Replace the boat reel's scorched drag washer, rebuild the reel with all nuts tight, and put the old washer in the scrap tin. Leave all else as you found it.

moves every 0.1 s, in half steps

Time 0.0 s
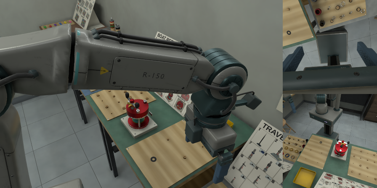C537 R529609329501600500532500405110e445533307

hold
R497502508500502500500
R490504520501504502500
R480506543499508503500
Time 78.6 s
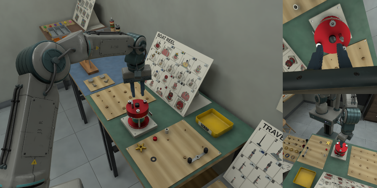C537 R487640434500600500401500484027e436561364

R454496524500522500500
R463504520500516500500
R476514514500512500500
R485522510
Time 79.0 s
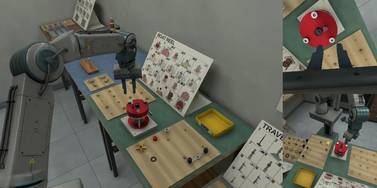C537 R479640438500600500400500497027e432563366

R493536503500504500500
R498548501
R500550500500500500500e493518514
R501542497
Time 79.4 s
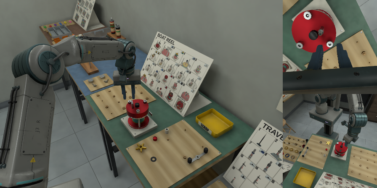C537 R478649439500600500400500498027e431565368

R499532498
R500522500
R500510500
hold
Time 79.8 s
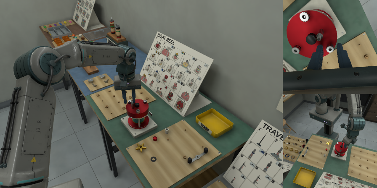C537 R478654439500600500400500498027e431567370

hold
R500500500
R500500500500500500473
hold
hold
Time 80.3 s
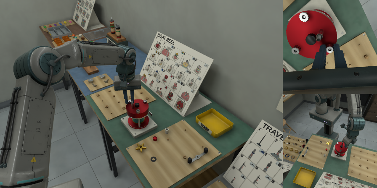C537 R478654439500600500400500498015e431567370

hold
R500500500500492500500
R500500500500456500500
R500500500501416502500
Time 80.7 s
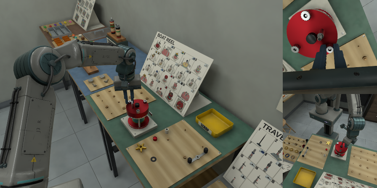C537 R478654439500600500401500486014e432567369

R500500500501394502500
R502500499501390502500
R502500499501390502500
R502500499501390502500
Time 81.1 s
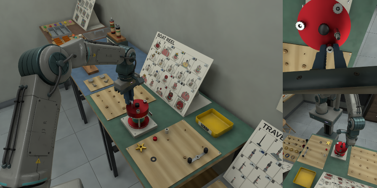C537 R478654439500600500438500422014e437564367

R502500499501388502500
R502500499501388502500
R502500499500390500500
R500500500500390500500
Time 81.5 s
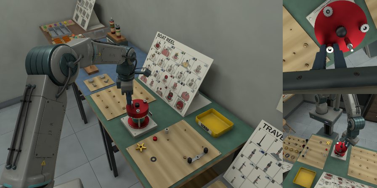C537 R478654439500600500511500401014e443562364

R500500500500390500500e522498494
R501500502501388502500
R501500502501388502500
R501500502501390502500
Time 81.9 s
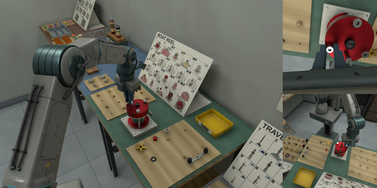C537 R478654438500600500578500438014e448562363

R501500502500390500500
R501500502500390500500
R501500502501388502500
R501500502501388502500
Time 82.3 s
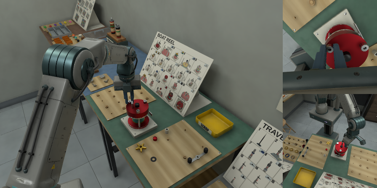C537 R478654438500600500599500511014e454562361

R499500503501390502500
R499500503501390502500
R498500501501388502500
R498500501501388502500e523504493
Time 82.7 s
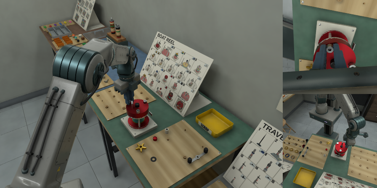C537 R478654439501600500562500578014e460563359

R498500501501390502500
R498500501499390503500
R498500501499388503500
R498500501499388503500
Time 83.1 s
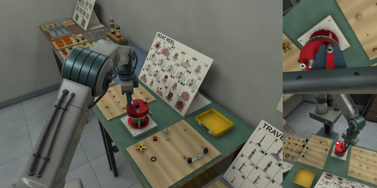C537 R478654439501600500489500599014e465564357

R498500501501390502500
R497500499499398503500
R497500499499432503500
hold
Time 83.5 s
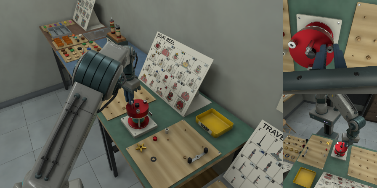C537 R478654439500600500429500571014e470566356

hold
hold
R499500498500544500514
R500500500500588500511
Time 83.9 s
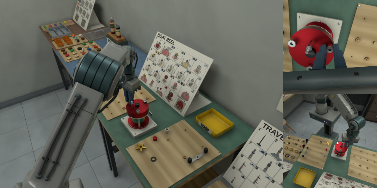C537 R478654439500600500435500576026e470566356

R500500500500610500500
R500500500500612500500
R502500499500612500500
R500498500499612498500
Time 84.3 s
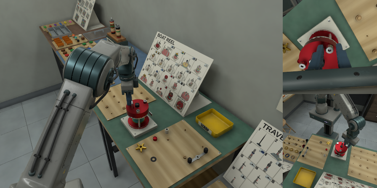C537 R478654439500600500507500600025e465564358

R500500500499610498500
R500500500499610498500
R501500497500610500500e467494509
R500498500500612500500
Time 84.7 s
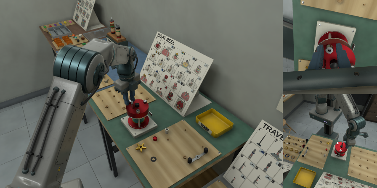C537 R478654439500600500576500566025e459563359

R500498500499612498500
R500500500499610498500
R499500498500610500500
R499500498500610500500
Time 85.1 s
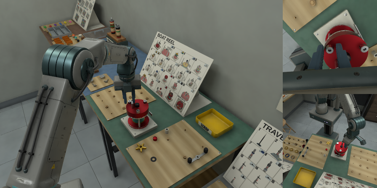C537 R478654439500600500600500493025e453562361

R500500500500610500500
R500500500499610498500
R500500500499612498500
R500500500500612500500
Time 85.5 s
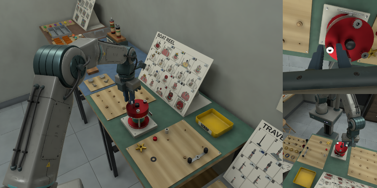C537 R478654439500600500565500424025e447562363

R500500500500610500500
R502500499499610498500
R500500500499610498500
R500500500500612500500
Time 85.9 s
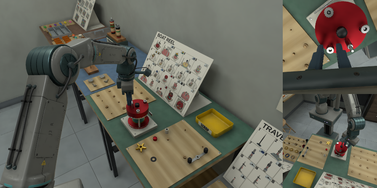C537 R478654439500600500493500400025e442563365

R499498498500612500500e468508513
R499498498500604500500
R500500500499566498500
R502500499500526500500
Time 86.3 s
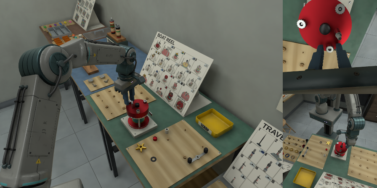C537 R478654439500600500432500427025e437565367

R500500500500504500500
hold
R500500500
R502500499500500500475
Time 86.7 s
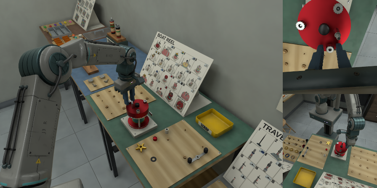C537 R478654439500600500431500428025e436565367

hold
hold
hold
R500500500500492500500
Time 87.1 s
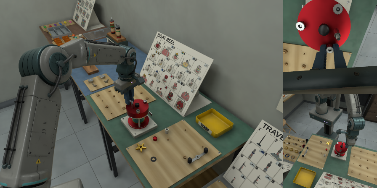C537 R478654439500600500431500428014e437565367

R500500500500456500500
R500500500500416500500
R500500500501394502500
R500500500501390502500
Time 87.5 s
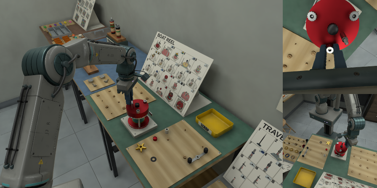C537 R478654439500600500472500404014e440564366

R500500500501390502500
R500500500501388502500
R500500500501388502500
R500500500501390502500
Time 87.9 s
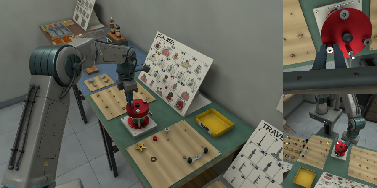C537 R478654439500600500549500413014e446562364

R500500500501390502500
R500500500501390502500e523498493
R500500500501388502500
R500500500501388502500
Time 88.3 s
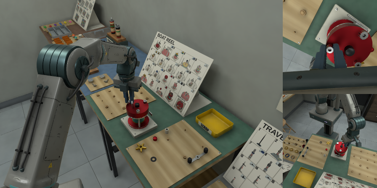C537 R478654439500600500596500472014e451562362

R500500500501390502500
R500500500501390502500
R500500500499390503500
R500500500499388503500
